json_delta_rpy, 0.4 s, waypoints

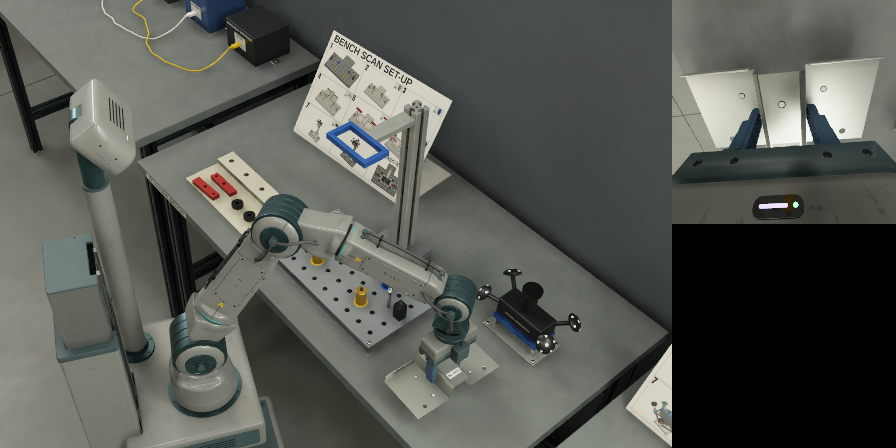R 530 -220 64, 0 0 -100, 94 33 0, 55. Base. Camera 4 -1141 1504, 21 68 -70, 96 -28 2

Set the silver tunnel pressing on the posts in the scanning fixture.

{"arm": {"position": {"x": -2.6, "y": 6.4, "z": 41.2}, "rotation": {"roll": 0.0, "pitch": 0.1, "yaw": -1.7}, "grip": 0.41}}
